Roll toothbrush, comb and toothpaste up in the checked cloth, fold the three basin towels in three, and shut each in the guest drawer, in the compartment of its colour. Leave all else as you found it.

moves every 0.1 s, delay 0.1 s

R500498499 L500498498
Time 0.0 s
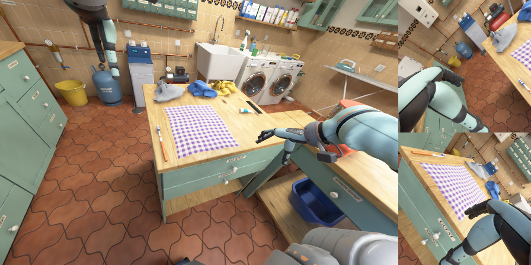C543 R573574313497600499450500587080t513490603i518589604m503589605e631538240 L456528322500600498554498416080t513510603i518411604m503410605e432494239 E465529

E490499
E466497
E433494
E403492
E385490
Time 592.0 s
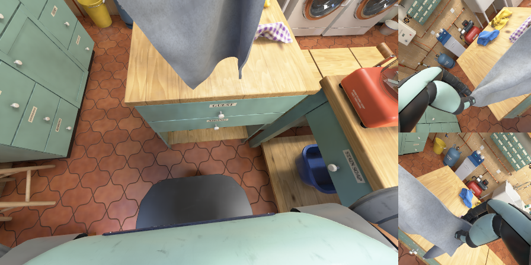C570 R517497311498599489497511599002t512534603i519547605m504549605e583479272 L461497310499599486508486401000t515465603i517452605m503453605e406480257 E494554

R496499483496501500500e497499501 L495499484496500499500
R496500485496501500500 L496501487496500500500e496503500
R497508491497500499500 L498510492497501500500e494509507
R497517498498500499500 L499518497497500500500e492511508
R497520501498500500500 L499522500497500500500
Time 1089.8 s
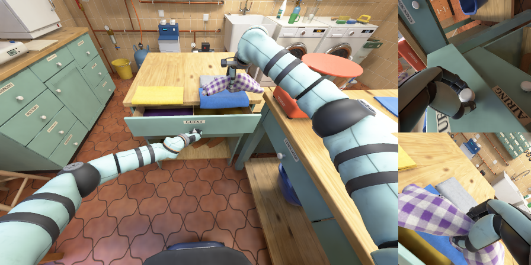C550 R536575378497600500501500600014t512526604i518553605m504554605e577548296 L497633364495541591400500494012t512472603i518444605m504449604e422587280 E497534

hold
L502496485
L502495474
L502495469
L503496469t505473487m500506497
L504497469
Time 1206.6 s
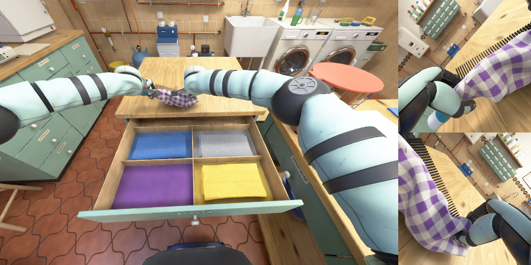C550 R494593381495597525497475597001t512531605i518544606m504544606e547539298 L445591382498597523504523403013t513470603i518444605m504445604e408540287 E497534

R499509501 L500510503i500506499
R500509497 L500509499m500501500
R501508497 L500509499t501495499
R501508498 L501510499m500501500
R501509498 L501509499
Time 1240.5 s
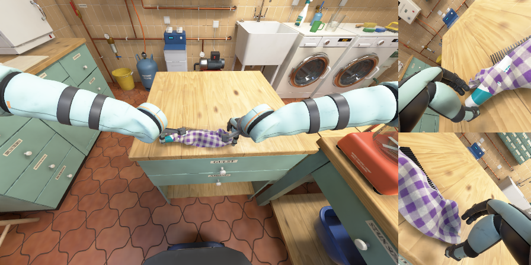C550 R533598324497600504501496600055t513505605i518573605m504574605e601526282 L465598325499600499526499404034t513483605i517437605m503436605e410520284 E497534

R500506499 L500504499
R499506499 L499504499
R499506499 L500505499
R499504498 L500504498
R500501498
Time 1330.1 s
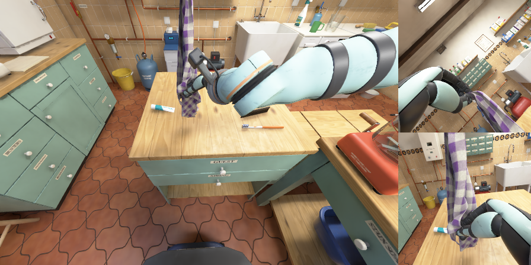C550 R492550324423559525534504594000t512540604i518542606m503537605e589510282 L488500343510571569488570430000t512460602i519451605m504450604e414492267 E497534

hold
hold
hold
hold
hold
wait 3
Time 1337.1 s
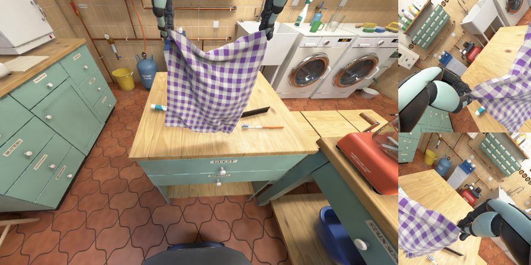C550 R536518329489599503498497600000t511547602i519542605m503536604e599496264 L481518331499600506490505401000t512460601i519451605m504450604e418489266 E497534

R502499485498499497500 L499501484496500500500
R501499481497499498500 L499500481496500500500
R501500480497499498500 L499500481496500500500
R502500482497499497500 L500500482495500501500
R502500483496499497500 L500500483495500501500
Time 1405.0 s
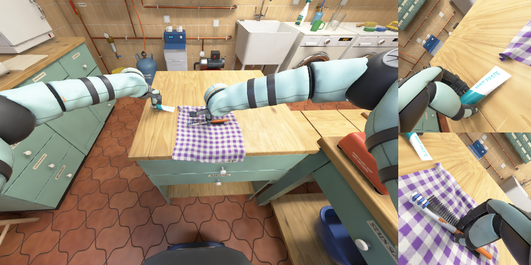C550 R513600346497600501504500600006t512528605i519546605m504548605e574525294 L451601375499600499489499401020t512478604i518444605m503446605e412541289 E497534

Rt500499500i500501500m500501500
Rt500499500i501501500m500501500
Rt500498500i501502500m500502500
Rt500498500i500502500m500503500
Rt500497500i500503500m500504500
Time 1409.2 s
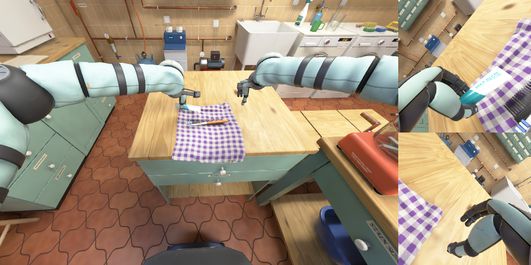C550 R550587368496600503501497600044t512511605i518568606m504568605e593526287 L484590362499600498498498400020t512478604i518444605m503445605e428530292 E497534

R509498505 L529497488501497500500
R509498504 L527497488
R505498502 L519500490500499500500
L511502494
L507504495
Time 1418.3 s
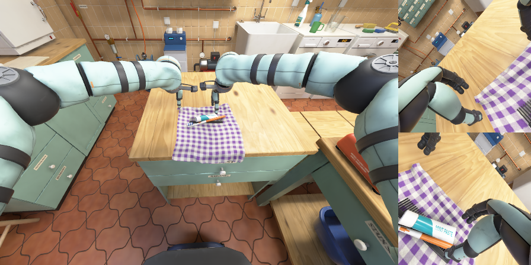C550 R520591359497598480501520598060t513503605i518575606m503576605e572528295 L478589369499600502504502400045t513490605i518432606m503432606e428532293 E497534

R501499499
hold
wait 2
R498502497
R496507495
R496509495e494504502
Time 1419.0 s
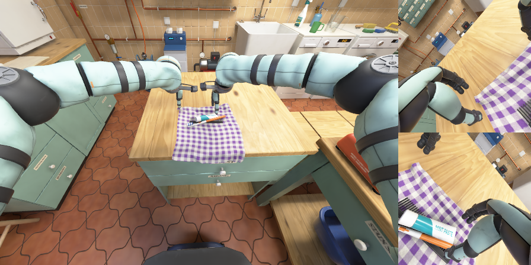C550 R520591359497598480501520598060t513503605i518575606m503576605e572528295 L478589369499600502504502400045t513490605i518432606m503432606e428532293 E497534

R496509496
R498508496
R500507497
R501505499
R501504499
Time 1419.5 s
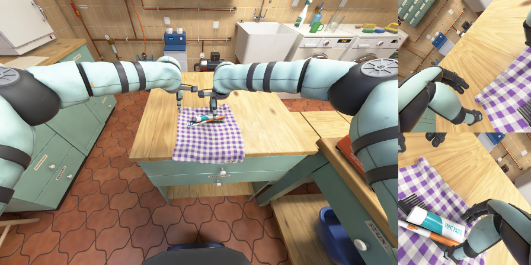C550 R519597358497598480501520598060t513503605i518575606m503576605e571529296 L478589369499600502504502400045t513490605i518432606m503432606e429532293 E497534

R501502496
R501500493
R502498493
R502498493
R502499493
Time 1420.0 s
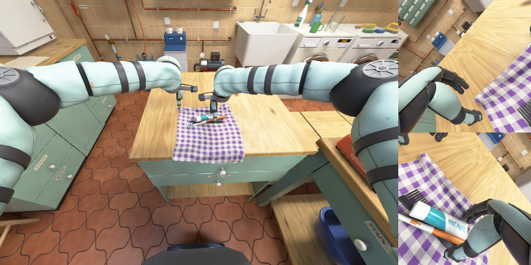C550 R519599356497598480501520598060t513503605i518575606m503576605e573529296 L478589369499600502504502400045t513490605i518432606m503432606e428532293 E497534

R501499493
R501498493
R501498493
R500498493
R501497493
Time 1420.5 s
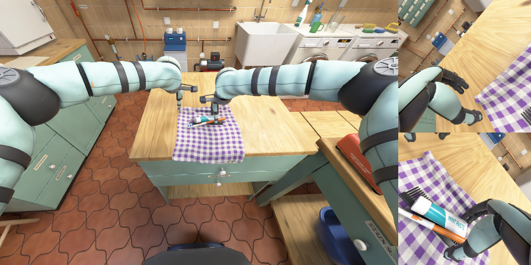C550 R520599353497598480501520598060t513503605i518575606m503576605e575528295 L478589370499600501504502400045t513490605i518432606m503432606e428532293 E497534

R501498492
R501498493
R500493497
R501487501
R501485502
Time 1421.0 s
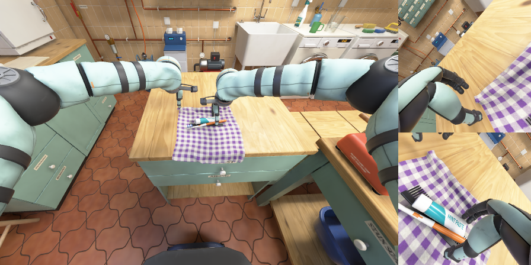C550 R520598350497598480501520598060t513503605i518575606m503576605e576527294 L478589370499600502504502400045t513490605i518432606m503432606e428532293 E497534

R501486503
R501490502
hold
hold
hold
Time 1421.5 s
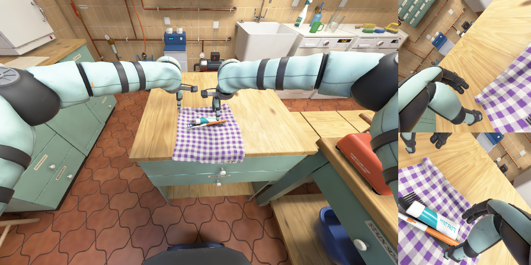C550 R521593352497598480501520598060t513503605i518575606m503576605e577525293 L478589370499600502504502400045t513490605i518432606m503432606e428532293 E497534

R504497507503500500500i500501500 L500499500
R509495516507500500500t500504500i500498500m500498500 L499500502t500499500m500501500
R513494520508500500500t500501500i500499500 L499501503i500501500
R514494520508500500500t500504500i500497500m500495500 L500501503t500498500i500502500m500502500
R513495520508500500500t500504500i500497500m500495500 L500501502t500496499i500503499m500502499
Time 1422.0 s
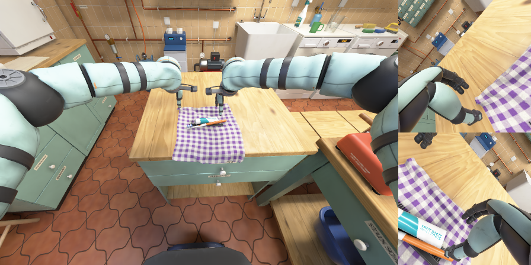C550 R525591359497599489501511599057t513505605i518574606m503574605e578526293 L478590371499600501504501400044t513489605i518432606m503432606e429533293 E497534

R513495520508500501500i500497500m500495500e501505501 L499500502t500498500i500502500
R513495520508500501500t499503500i500497500m500495500 L499500502t500497500i500502500m500502500
R512496518508500500500t499503500i500496500m500496500 L500501502t500500501m501500500
R509502514t500503500m500497500 L500505502t499500500m500501500
R507508510502500500500t500504500i500496500m500497500 L500509502t500499500i500501500
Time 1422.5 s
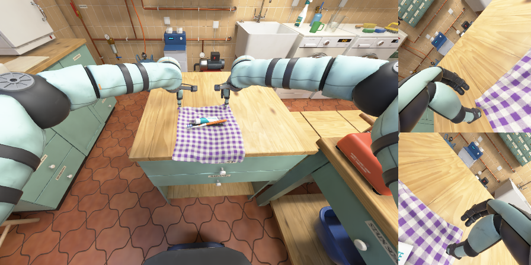C550 R532590371497600503501497600046t513509605i518570606m504567605e580528293 L478591373499600501504501400038t513486605i518435605m504435605e431534293 E497534

R506511507i500496500 L499511502t500499500
R506512506t500504500i500495500m500498500 L500511502t500499500i500501500m500501500
R505512507t500502500i500498500 L500511502m500501500
R505510507t500507499i500496499m500497499 L500510502
R503508503t500501500i500498500m500499500 L500509501
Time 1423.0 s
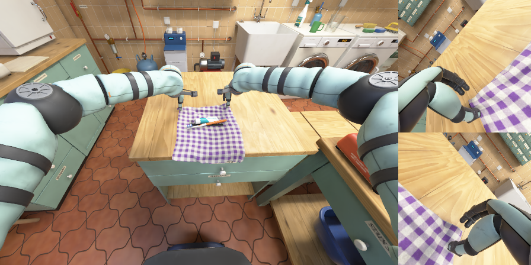C550 R536598376497600503501497600038t513514605i518564606m504564605e579534295 L478598375499600501504501400037t513485605i518436605m503436605e433539294 E497534

R501507500t500501500i500499500 L500506500
R500506499i500501500 L499505499
R499505498 L499505498
R499505498 L500505498
R500505499 L500505498e505503501
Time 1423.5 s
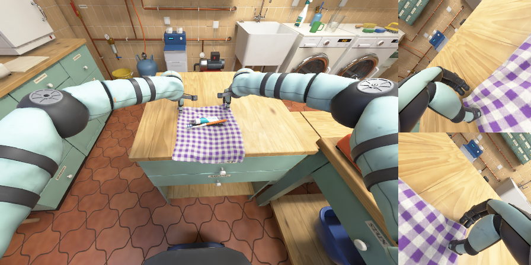C550 R536602377497600503501497600035t513515605i518563605m504563605e578537295 L478602376499600501504502400036t513485605i518436605m503436605e434542295 E497534

hold
hold
hold
R500501498t500502500i500497500m500498500 L500502498t500498500i500503500m500502500
R500501497t500506499 L500502497t501495500m500501500
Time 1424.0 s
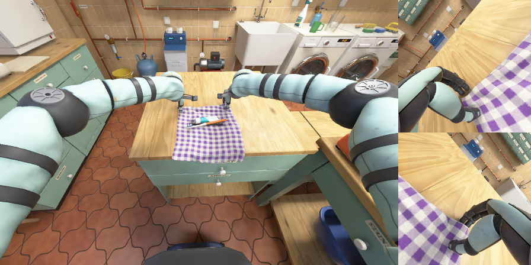C550 R536603377497600503501497600035t513516605i518564605m504563605e578538296 L478603376499600501504501400035t512484604i518436605m503436605e435542295 E497534

R501501497t501517496i499489498m500494498 Lt502484497i500511498m500505499
R501501497t503529490i499482495m500490497 L499502498t500497500i500504500m500504500
Rt504534485i499478492m500487496 L499502497t500497500i500504500m500504500
R500499498t503525488i500483493m500489497 L500501496t500500501i500502501m500504501
R499498496t502515493i500487495m500492498 L500501496i500504500m500504500
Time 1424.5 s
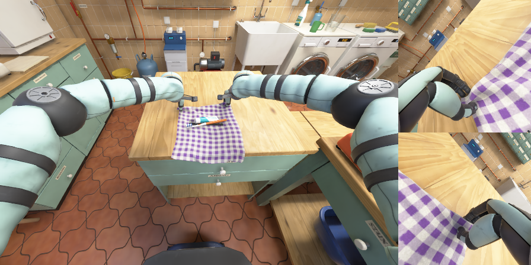C550 R537603376497600503501497600000t514541597i517548602m504552602e578538296 L478603375499600501504501400020t513475603i518443605m503441605e434541295 E497534

R499498496t502514493i500486495m500494499 L499501496t500500501i500505500m500504500
R500498496t502515492i499485494m500494498 L499501496t500500501i500504500m500505500
R500498496t502517491i499483493m501493498 L499501495t500500501i500505500m500505500
R500498496i498482492 L499501495t500500501m500505500
Rt502518490i500481492m501494499 L499501496t500499501i500506500m500505500
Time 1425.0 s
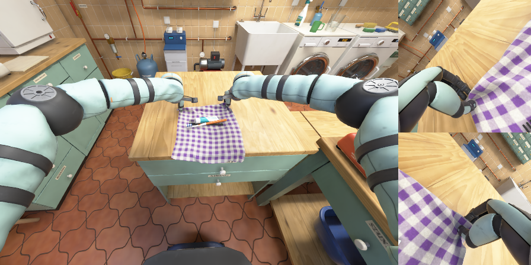C550 R537603374497600504501496600000t514542599i515549603m504546602e580537295 L478603373499600502504502400010t513471603i518448606m503448605e433540294 E497534

R500498497m500493498 L500502496i500507500m500505500
Rt501519489i498480491 L500502496t500498501i500507499m500505500
R499499498t501520488i498479490m500495498 L499503496t500497501i500509499m500506500
R499499498i498478490 L499503497i500510498m500506500
Rm500495498 Lt500496500m500506499
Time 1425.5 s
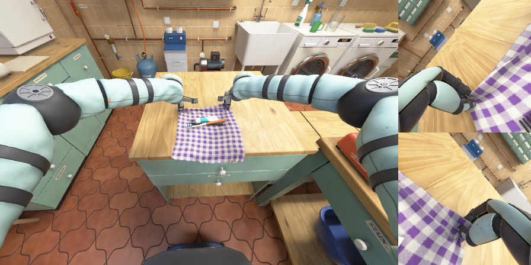C550 R537603374497600504501496600000t515543599i516549604m504542602e580536295 L478602372499600502504502400001t513468605i518454606m503453606e432540295 E497534

Rt502520487i499477489m500495498 Lt500494500i499507498m500503499
Rt502521487 Lt501485494i498512495m501507496
Lt503471486i496521490m501512494
Lt505461476i495529484m501517491
Ri498476488m501497498 Lt505462477i495528484
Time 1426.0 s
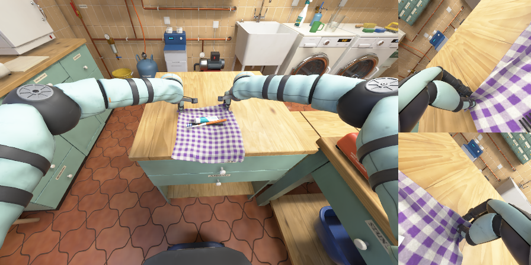C550 R537603374497600504501496600000t516543600i519549605m503540601e580536295 L478602372499600502504502400000t513467605i519456606m503455606e432540295 E497534

R500498499t501519489i498478490m501498499 L499502497t504464480i496526486m501514493
R501495497t501517490i498480491e498496500 L499499495t504466482i496524487
R501492496t500515492i499481492m500498500 L499495495t504468483i497523488m500512493
R501491495 L499492495t504469484
R501491494t500514492i499482492 L499491495t503470485i497522489m500511494
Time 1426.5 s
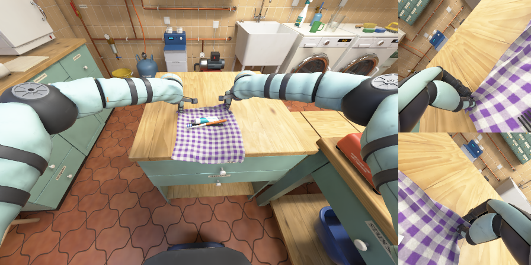C550 R537602372497600503501497600000t516543600i517549605m504541602e581534294 L478602371499600502504502400000t513468605i518456606m506456606e431539294 E497534

R501490495t500514493 L499491495i497521489
R501493497 L498493496t503471486i497521490
hold
R500499498t501513493i502482493 Li497520490
Lm498510494
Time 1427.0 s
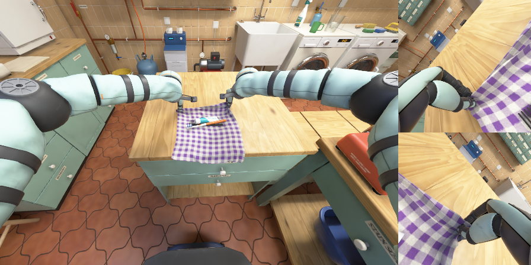C550 R538599371497600504501496600000t515543601i514549605m504540602e583532293 L478599370499600502504502400000t513468606i519457606m506457606e429537294 E497534

hold
hold
hold
hold
Lt503472487
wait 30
R500495494 L500495495
R501491490501500500500 L501491491501500500500
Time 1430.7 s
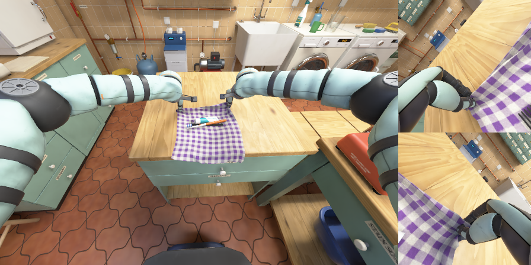C550 R538599371497600503501497600000t515542601i515549605m504540602e583532293 L478599370499600501504502400000t513468605i518457606m507457606e429537293 E497534

R502490489 L501490490
R501490489501500500500 L500490490501500500500
R501491491501500500500 L500490491
R501492491501500500500 L500491491501500500500
R501491490502500500500 L499492490502500500500
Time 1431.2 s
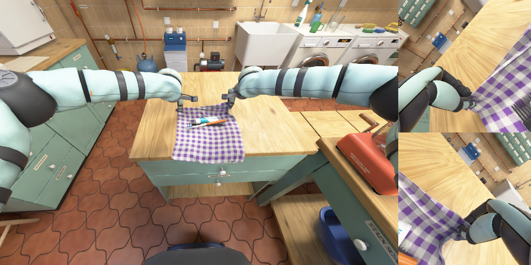C550 R538595366497600506501494600000t515542601i515549605m504540602e587529291 L478594365499600504504504400000t513468605i518457606m507457606e426533292 E497534

R499491488503500500500 L499492488503500500500
R499492487503500500500 L500492487503500500500
R500492486503500501500 L500491488502500500500
R501492487 L500492488502500501500
R501493487502500500500 L500493487503500500500
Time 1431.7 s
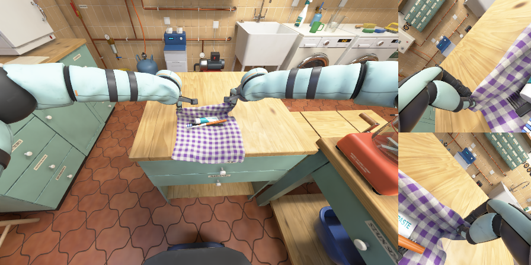C550 R538591360496599511501489599000t515542601i515549605m504540602e592525288 L478590360499600509504509400000t513468605i518457606m507457606e422529291 E497534

R501495484504500500500 L500496484504500500500
R500497481505500500500e508498495 L500498481505500500500
R500499481506500500500e507498495 L501499480505500501500e497495498
R500500482505500500500 L501500480505500501500
R501501484504500500500 L501500484505500500500
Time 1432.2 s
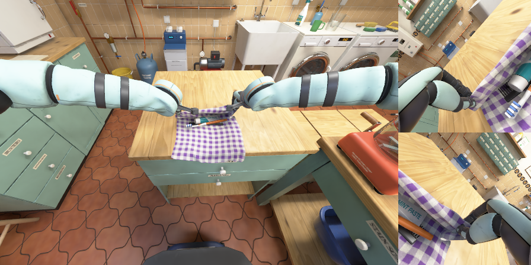C550 R539589351496598520501480598000t515542601i515549605m504539602e597523283 L478589350498598518504518402000t513468605i518457606m507457606e419525289 E497534

R502505487504500500500 L501504488504499500500
R501506489504500500500 L501506489503499500500
R500506489503500500500 L501506489503500501500
R499505489503500500500 L501506488503500501500
R499505489504500500500 L501506488504500500500
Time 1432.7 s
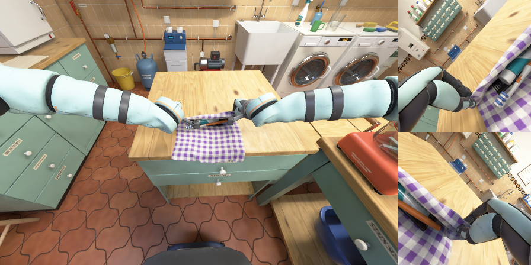C550 R539593345496596527501473596000t515542601i515549606m504539602e601525282 L479592344497597525504525403000t513468605i518457606m507457606e418526289 E497534

R500506490504500500500 L500507490504500500500
R500508491503500501500 L500509492503500500500
R500509493503500501500 L500509493503500500500
R501509493503500500500 L500508493503500500500
R500505495 L500505494
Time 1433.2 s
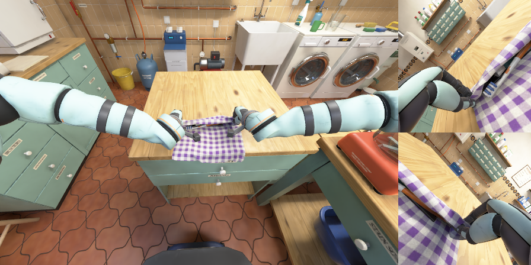C550 R539598341495594534502466594000t515542601i515549606m504539602e603529282 L479597340497595532504532405000t513468605i518457606m507457606e418529290 E497534

hold
hold
hold
R500498499
hold
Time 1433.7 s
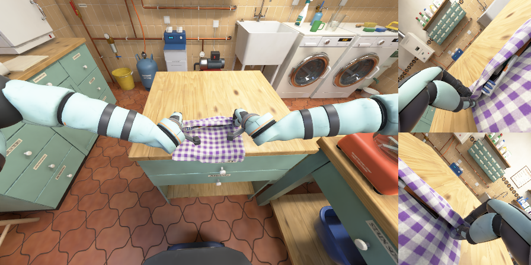C550 R539599340496594534502466594000t515542601i515549606m504539602e603531282 L479598339498595532504533406000t513468605i518457606m507457606e418531290 E497534

hold
hold
hold
hold
hold
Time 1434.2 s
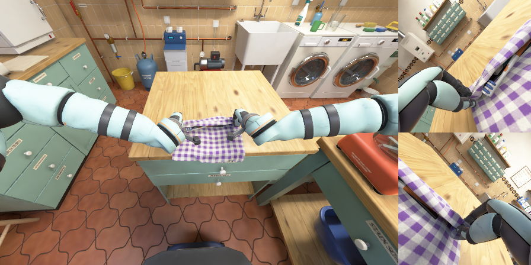C550 R540599340496594534502466594000t515542601i515549606m504539602e603531282 L479598339498595532504532406000t513468605i518457606m507457606e418531290 E497534

hold
R500498497503500500500 L500497496503500500500
R500497496505500500500 L501496494505500500500e503499501
R500498495504500500500 L501495493505500500500
R500499495504500501500 L501495492504500501500
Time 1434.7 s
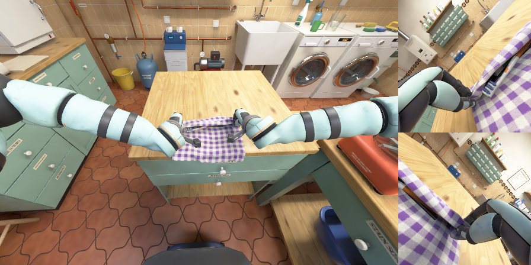C550 R540599339496592538502462592000t515542601i515549606m504539602e604532281 L480597337498593537504537407000t513468605i518457606m507457606e419530290 E497534

R499501496 L501499493
R498503496 L501504493
R499504496 L501506494
R500504496t500513493e497501502 L501505494i497519491
R500502495t499507496i502485494m500502500 L500503494t502479491i498514494m497507496
